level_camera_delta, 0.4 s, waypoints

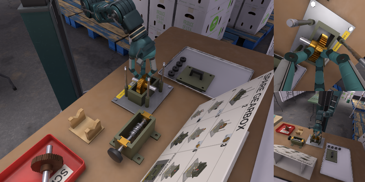R 26 466 557, 4 100 -3, -81 5 58, 13, tips 0 -23 156, 9 5 153, -9 5 154. Base. Camera 571, 1 70 71, 100 -1 0

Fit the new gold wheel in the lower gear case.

R500501500500500500524t500458500i498498496m500500497 B500500500
